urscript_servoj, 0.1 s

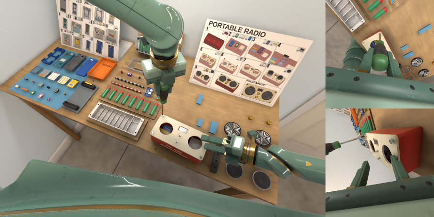R joints 51 60 -104 113 -144 -10 -78, 320 -109 104, 27 87 -42, -13 -40 -91, 49. L joints 119 13 -128 104 127 -65 124, 415 63 245, 0 1 -100, 50 -87 0, 28. Torso joints 416. Base. Camera 108 11 638, 52 9 -85, 17 -99 0
servoj([0.8967, 1.0475, -1.8235, 1.9767, -2.5122, -0.1826, -1.3626]) # right
rq_move(141) # right
servoj([2.0748, 0.2279, -2.2419, 1.8206, 2.2212, -1.1299, 2.1622]) # left
rq_move(189) # left
set_torso([0.416])
set_base([0.000, 0.000, 0.0000])

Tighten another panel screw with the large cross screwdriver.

servoj([0.9002, 1.0448, -1.8301, 1.9714, -2.5121, -0.1789, -1.3586]) # right
rq_move(138) # right
servoj([2.1012, 0.2046, -2.2761, 1.8173, 2.2479, -1.0912, 2.3928]) # left
rq_move(210) # left
